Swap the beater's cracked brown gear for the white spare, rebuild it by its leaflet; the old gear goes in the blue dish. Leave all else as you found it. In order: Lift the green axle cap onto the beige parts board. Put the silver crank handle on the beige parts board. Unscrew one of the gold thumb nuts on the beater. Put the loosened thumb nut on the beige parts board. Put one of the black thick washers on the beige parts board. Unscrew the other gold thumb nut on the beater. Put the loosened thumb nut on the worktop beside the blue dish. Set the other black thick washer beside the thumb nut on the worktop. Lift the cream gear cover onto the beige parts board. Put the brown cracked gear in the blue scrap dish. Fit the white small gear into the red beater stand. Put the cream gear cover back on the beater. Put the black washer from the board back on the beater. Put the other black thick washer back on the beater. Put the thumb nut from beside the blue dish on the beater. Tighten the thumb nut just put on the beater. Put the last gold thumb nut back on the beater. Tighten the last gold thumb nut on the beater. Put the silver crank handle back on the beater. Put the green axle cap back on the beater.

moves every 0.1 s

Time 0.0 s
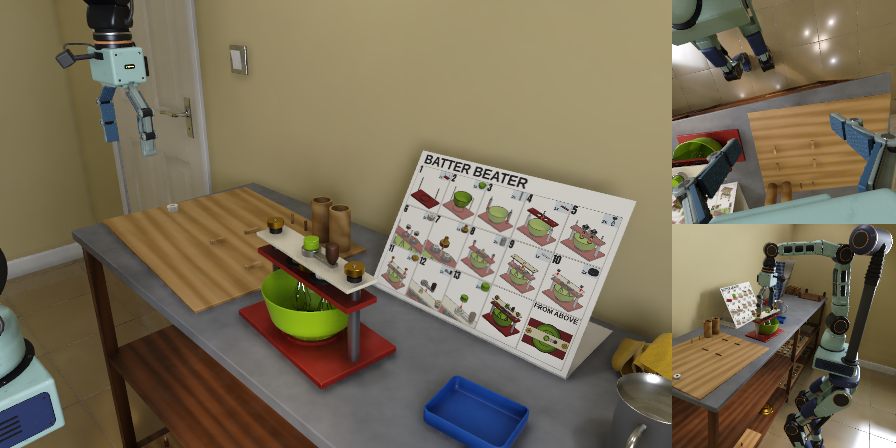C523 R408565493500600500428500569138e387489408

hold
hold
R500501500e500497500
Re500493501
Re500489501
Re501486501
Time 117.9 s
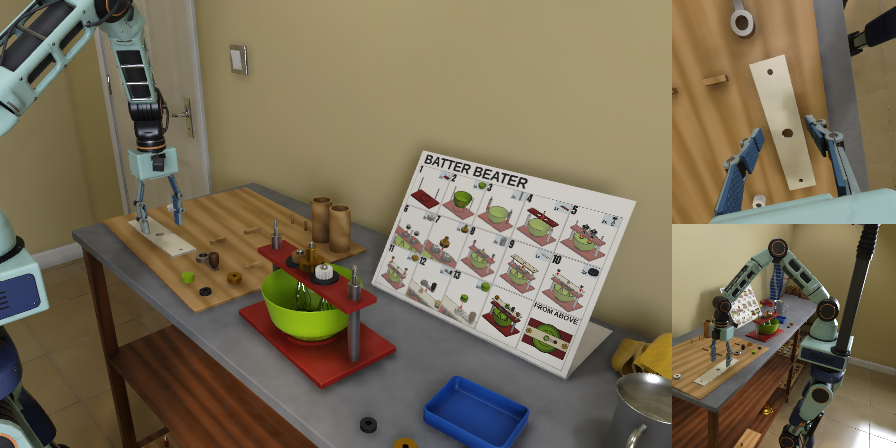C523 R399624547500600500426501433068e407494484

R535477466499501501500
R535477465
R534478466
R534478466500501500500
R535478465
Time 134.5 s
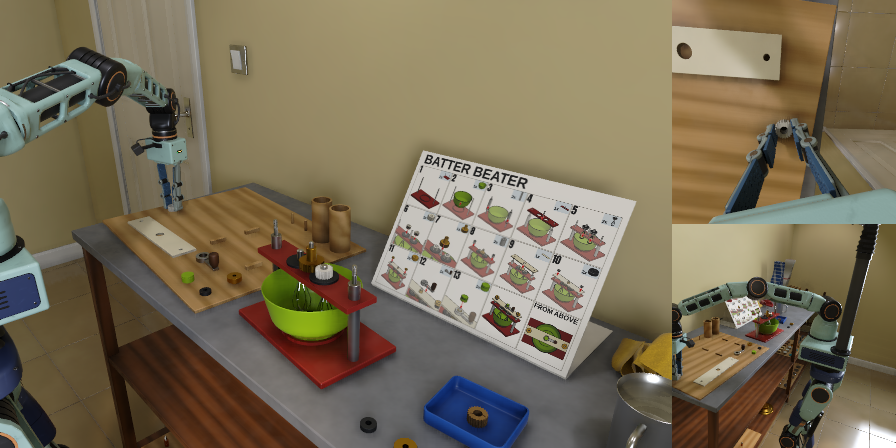C523 R389631598500600500412500548026e387535514

R500485500
R500486500
R500492500
R500497500
hold
hold
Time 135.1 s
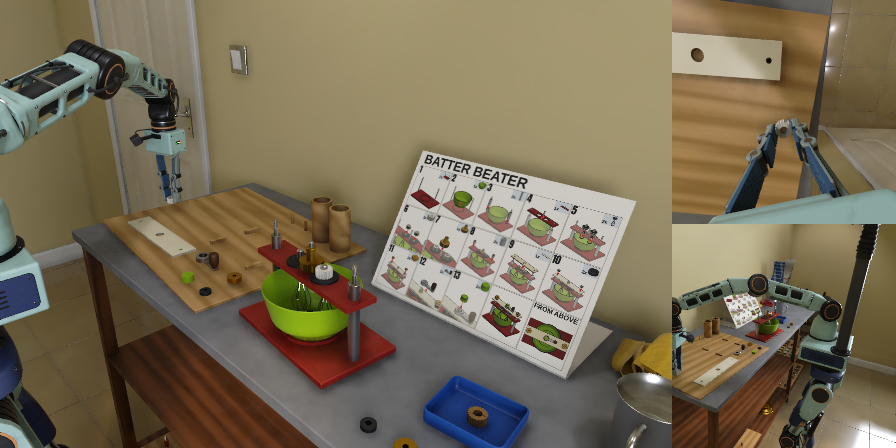C523 R389625598500600500412500548026e387532513

R505492493500499500500
R511484484500497500500e518472486
R521481471500493500500e527460477
R528483461500491501500e528456472
R530483457500490501500e527457468
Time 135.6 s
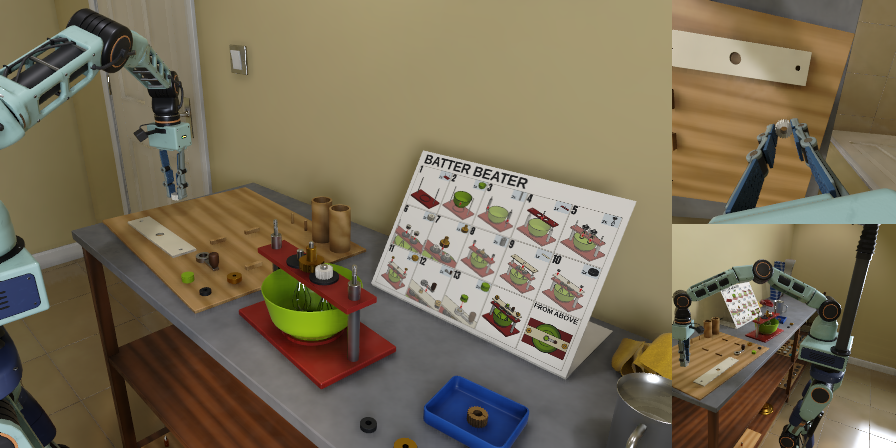C523 R395619589500600501409500542026e396516505

R530483456499489500500e525463468
R531484455499489500500
R531484456499490500500
R531483456499490500500
R531483457499489500500
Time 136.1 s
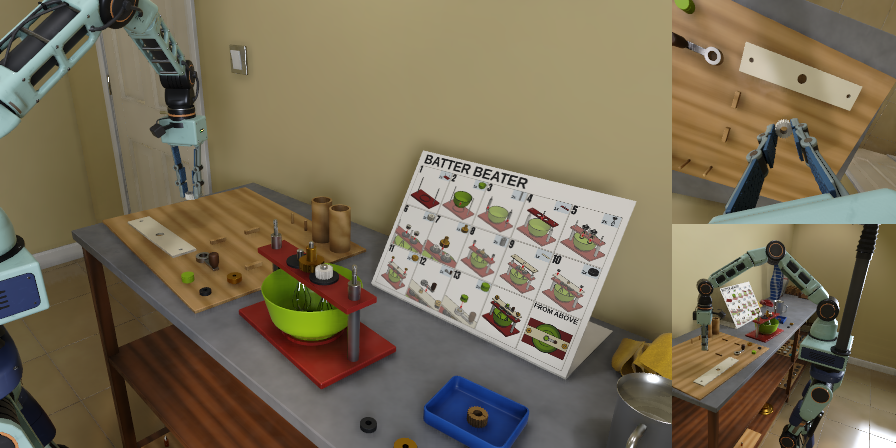C523 R414609563500600501402500521026e408496486

R530484457499489501500
R530484457498490501500
R531484457499490500500
R530484458499490500500
R531484456499489500500
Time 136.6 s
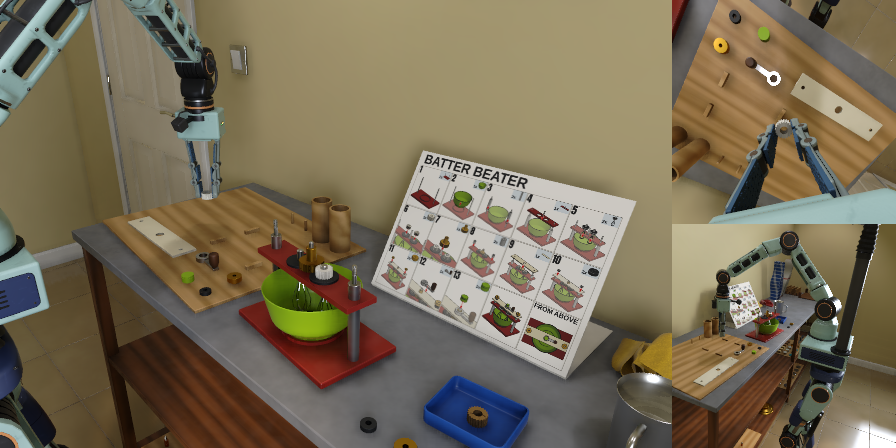C523 R431601539500600501400500501026e414485466

R531484457499489500500
R531484457499490500500e504489465
R531483457499490500500
R531484457499490500500
R531484457500490500500
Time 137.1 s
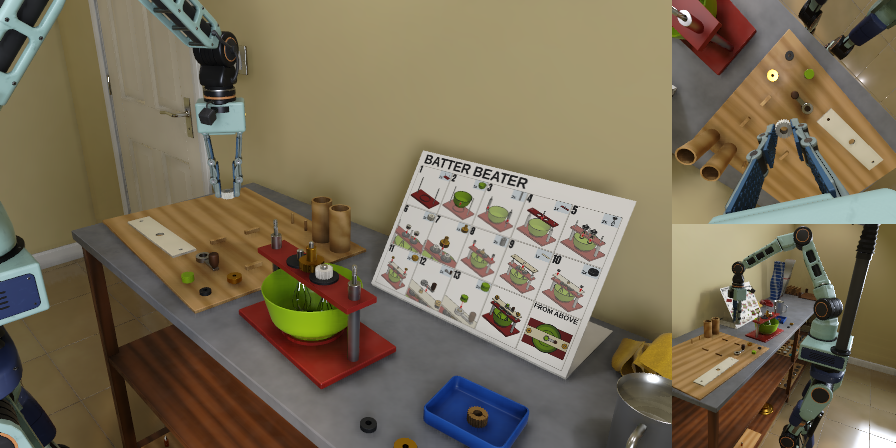C523 R448592516500600500402500482026e415478447

R530484457500490500500
R531484456500489500500
R531485456499489500500
R532487456499489500500
R532490456499489500500
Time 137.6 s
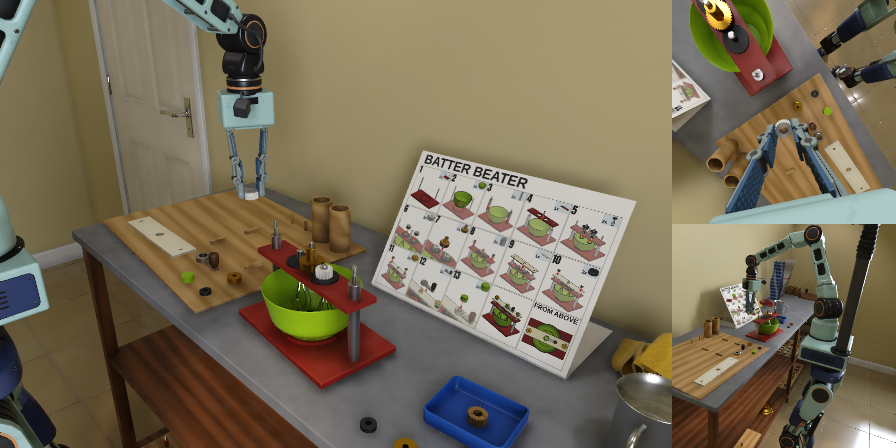C523 R465583492500600500407500462026e413475433

R532493455500489500500
R532497455500489500500e507505477
R533499455499489499500e510507477
R531501457499490499500
R529501460500491500500
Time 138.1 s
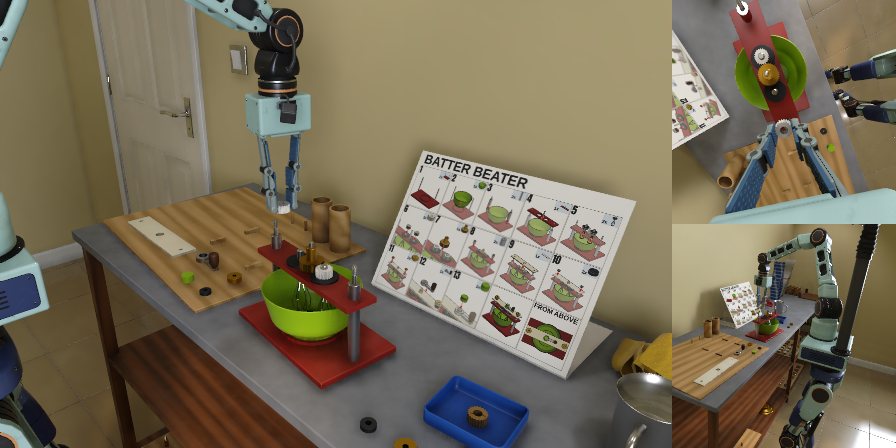C523 R483582468500600500417500444026e417477421

R520505471500493500500
R511508483
R504507494499499499500
hold
R500500500
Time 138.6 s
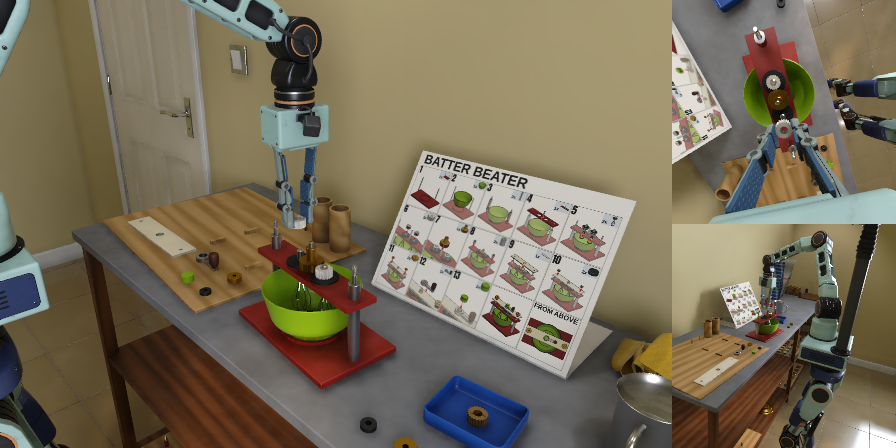C523 R489584459500600500421500439026e420480417

hold
R500502500
R501511499
R502520498
R502523499
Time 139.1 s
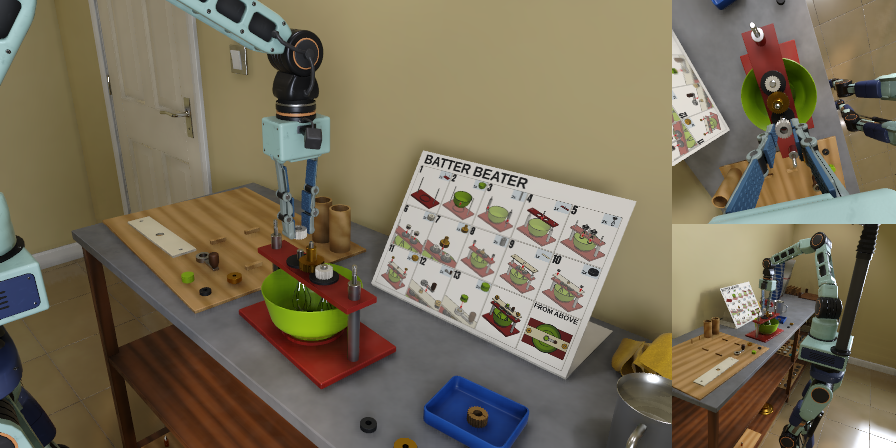C523 R489589459499600500421499439026e422481417

R501520500
R500515500
R500511500
R500510500
R500511500
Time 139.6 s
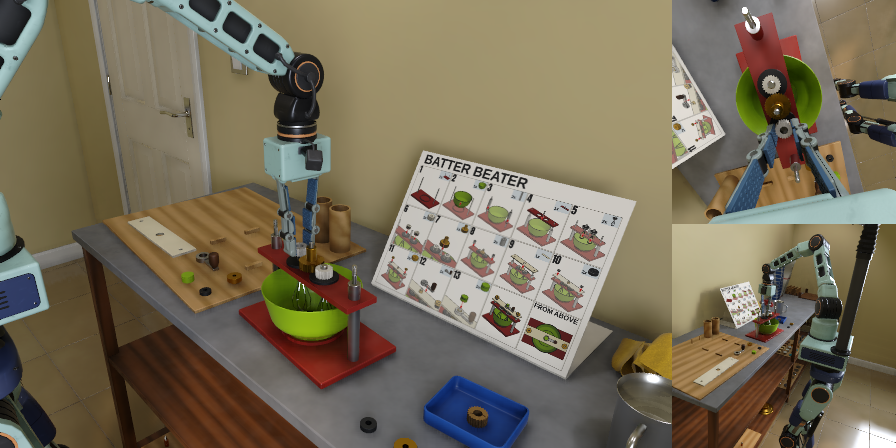C523 R489597459500600500421500439026e425484417

R500511500
R500510500
hold
R500502500
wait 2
R500502500500500500516
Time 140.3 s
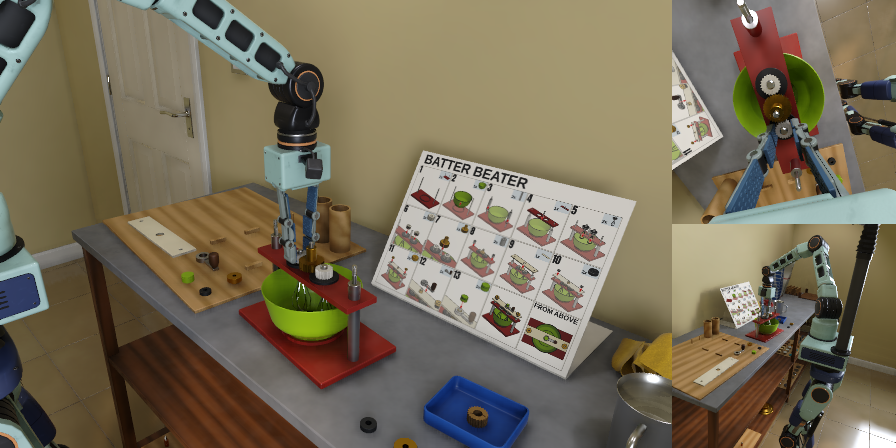C523 R489600459500600500421500439026e427485417

hold
hold
hold
hold
hold
R500493500
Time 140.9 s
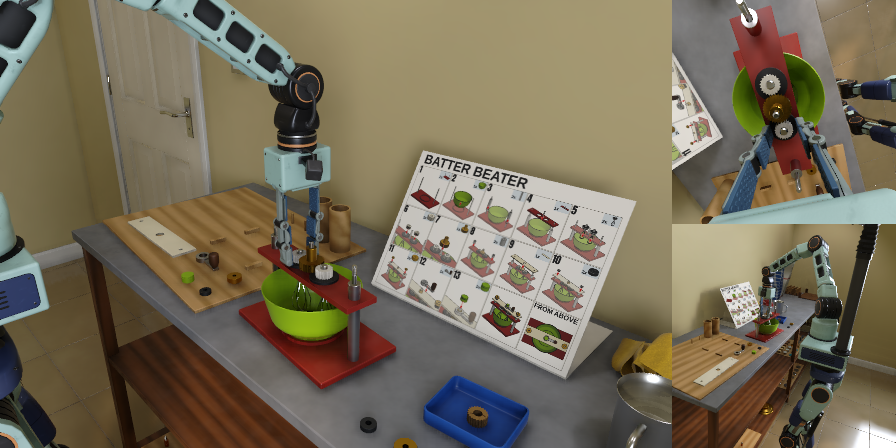C523 R489601459500600500421500439042e427485417

R500482500
R499468501
R496458504
R487462513500499500536
R474478526
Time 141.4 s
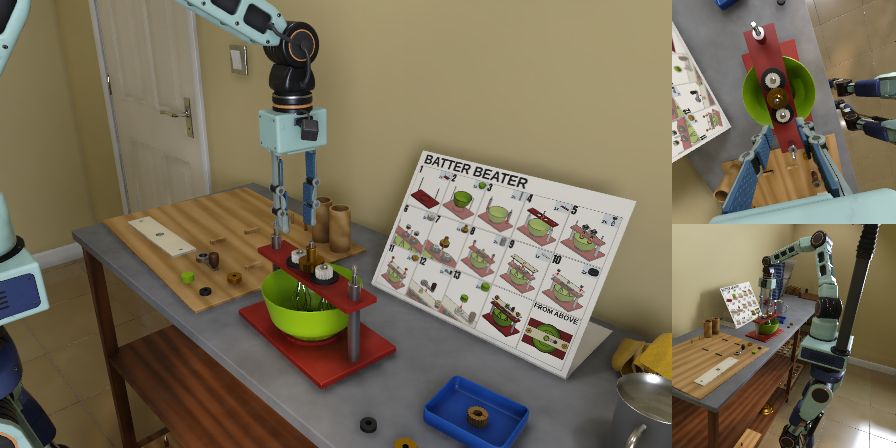C523 R488586460500600500421500439042e419479419

R465492535e485489511
R463498538500499501500
R462501537
R462505538
R463509537500499500500
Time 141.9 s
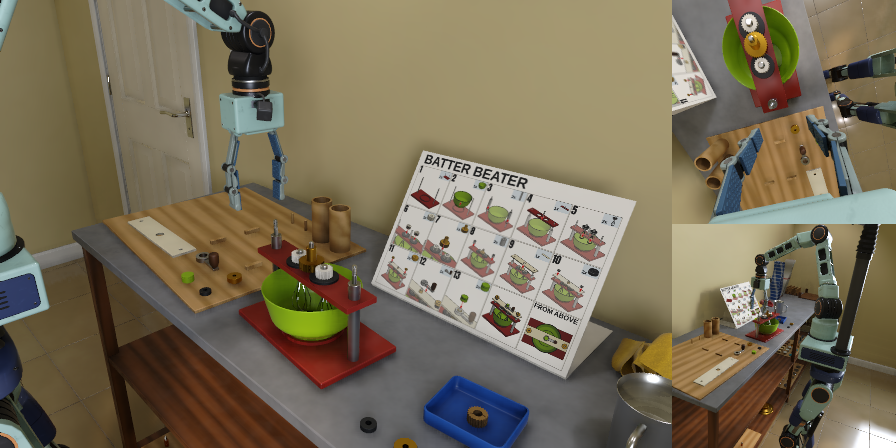C523 R467583481500600500422500438078e411473426

R465513536
R466517535500499501500
R465520535
R465522534501499500500
R465521534501499500500
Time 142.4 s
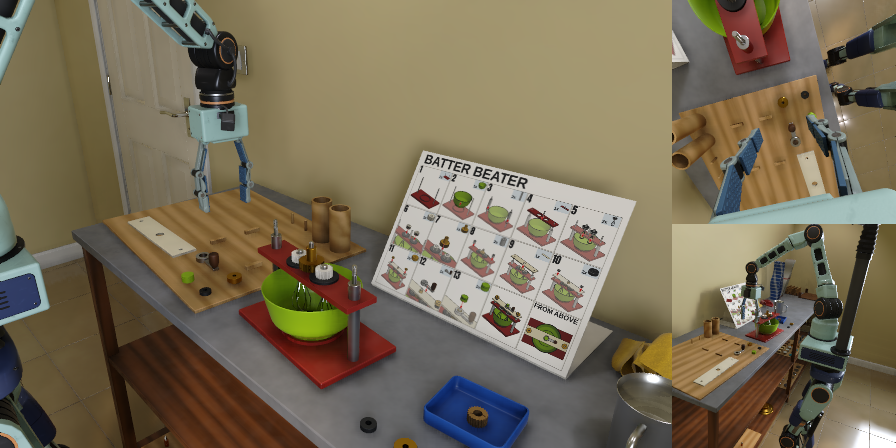C523 R447593500500600499423500436078e411474437

R466521534
R466521535500499500500
R466521534e509512527
R465521535501499500500e508513529
R466521534501499501500
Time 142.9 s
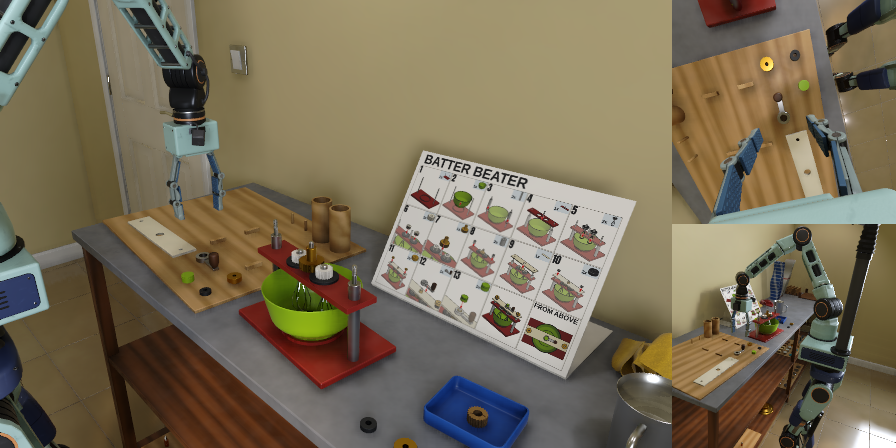C523 R429604519500600499424500435078e415480452

R465521535
R466521535500499500500
R466521535
R466521534501499500500
R466521534
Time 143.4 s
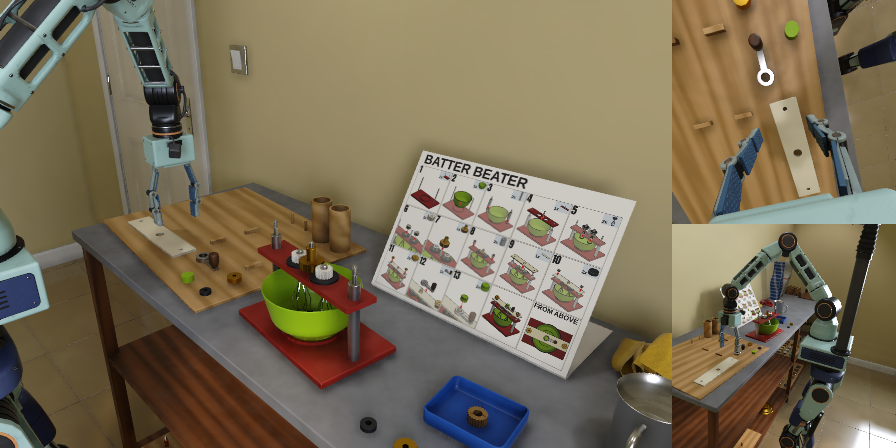C523 R410616537500600499425499434078e414489472

R466521534501499500500
R467520533
R473518526
R483516516
R493510507
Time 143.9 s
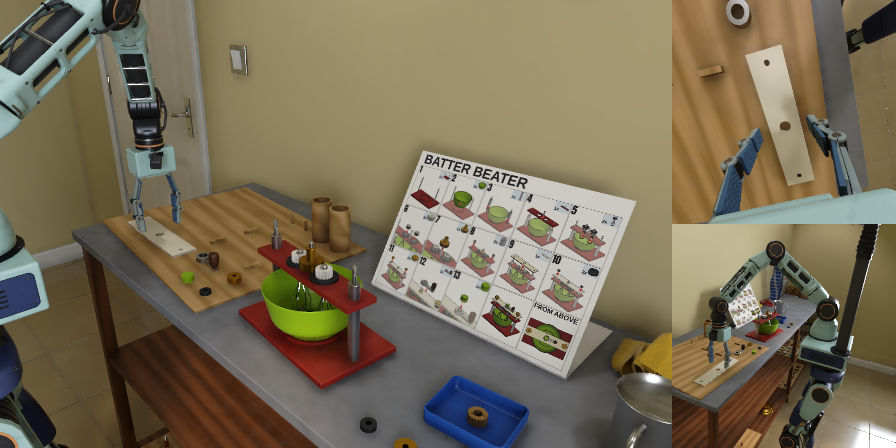C523 R395626552500600499426499433078e408499488

R498504502
hold
R501500500
hold
R500503500
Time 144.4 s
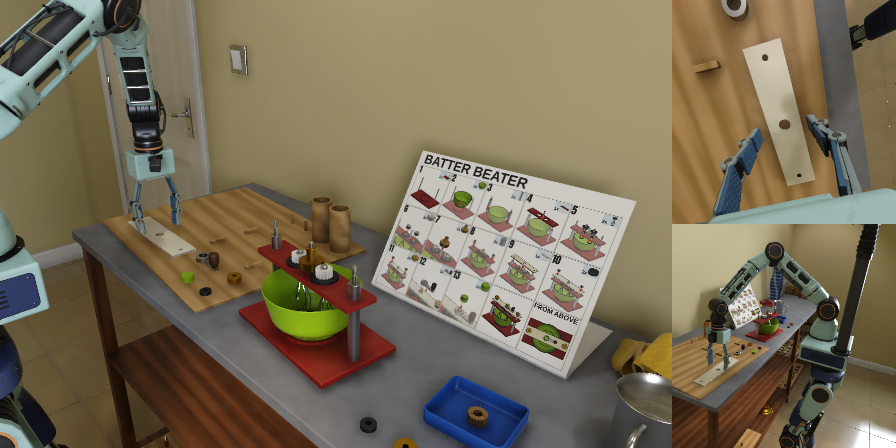C523 R394628553500600500426500433078e408500489

R500509500
R500512500
R500510500
R500506500
R500503500
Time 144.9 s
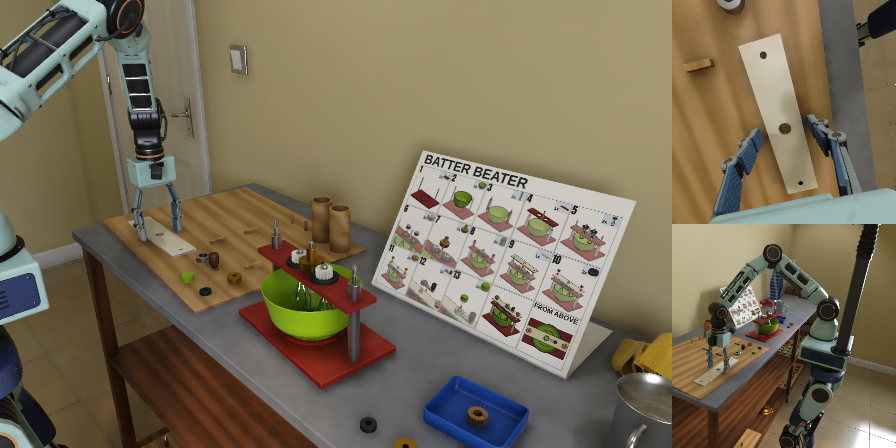C523 R394632553500600500426500433078e408502490

hold
hold
R500500500500500500460
R500500500500500500460
R500500500500500500460
R500500500500500500460
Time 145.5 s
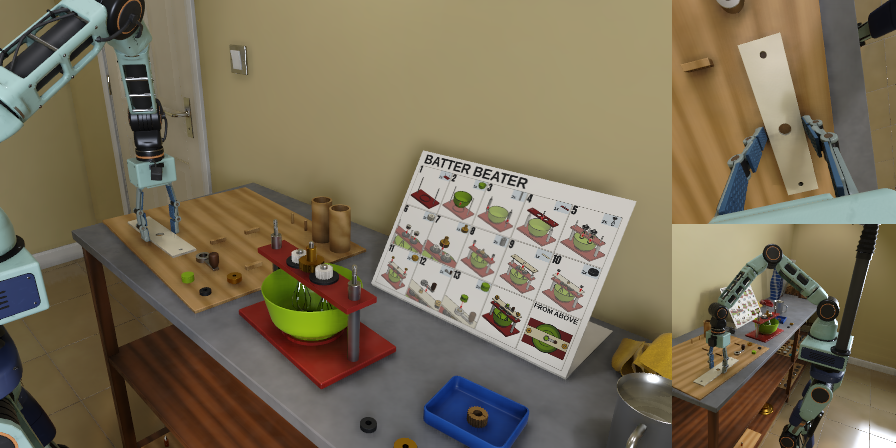C523 R394632553500600500426500433060e408502491

R501500500500500500460
R500500500500500500490
R500500500500500500490
R500500500500500500490
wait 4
R500494500e503498496
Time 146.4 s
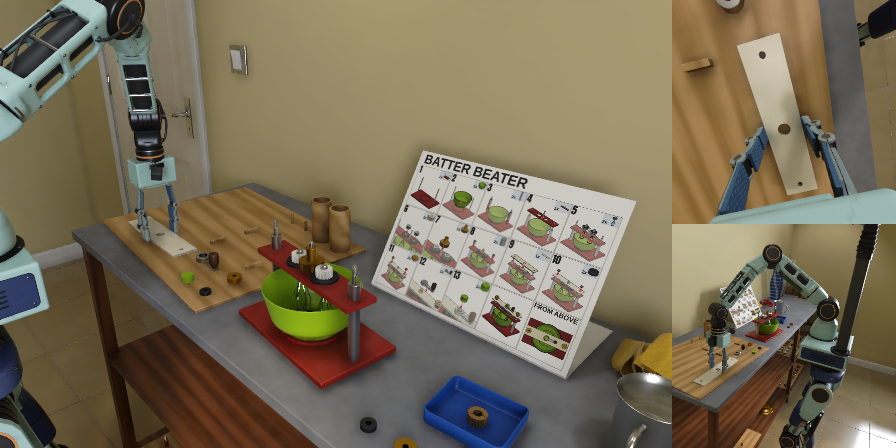C523 R394632553500600500426500433060e408502491

R500488500
R500484500
R500485500
R500490500
hold
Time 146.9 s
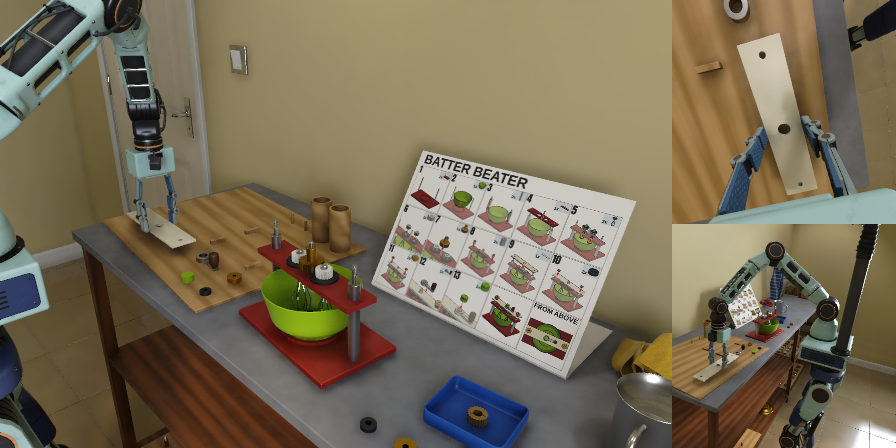C523 R394626553500600500426500433060e409499488

hold
hold
R505490495
R511481489
R520474479501500500500
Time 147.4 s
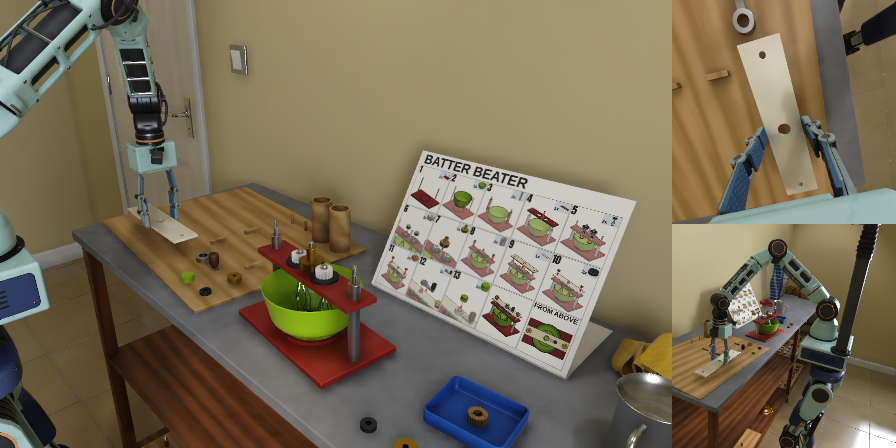C523 R397621550500600500426500433060e409496484

R528472472
R531471469
R532471468499501500500
R530472468
R531472468
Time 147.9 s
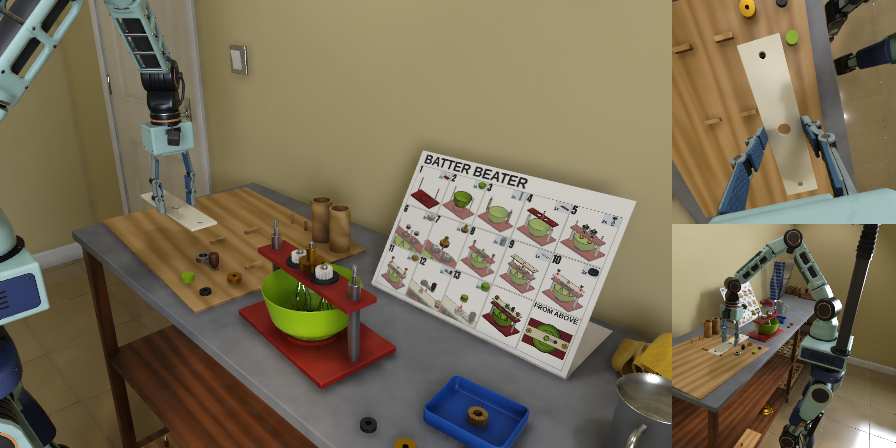C523 R414606533500600501425500434059e412483464

R532472468499501500500
R532471468
R531471468
R531471468e493487468
R531473468499501500500
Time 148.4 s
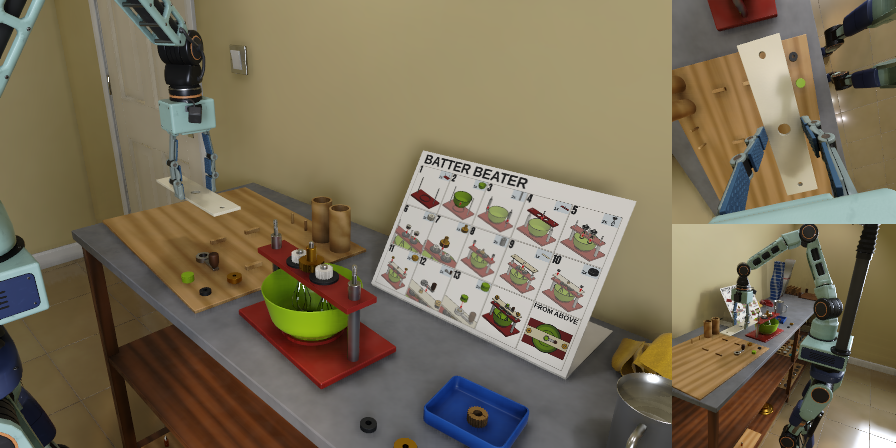C523 R431590515500600501425500434059e409474446

R533475467
R534480466
R535485465500501499500
R536492464
R537497462
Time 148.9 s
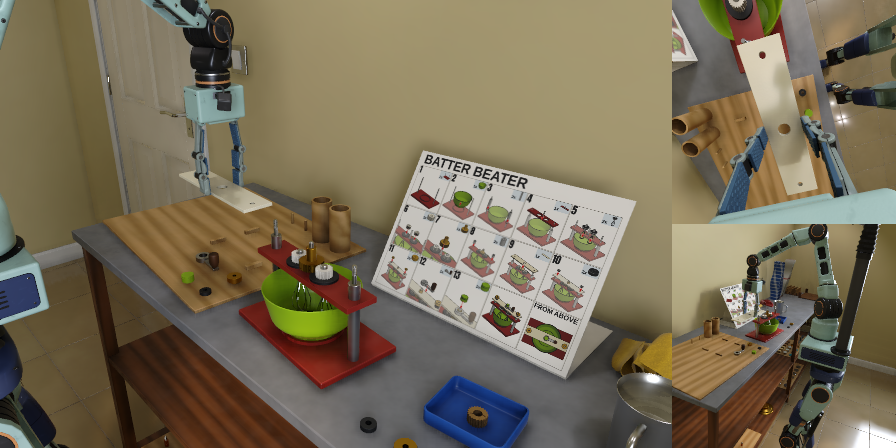C523 R450582496500600501424500435059e406471434

R537499462499501500500
R537499462
R536500463500501500500
R537500462e512507482
R537499462500501499500e513508482
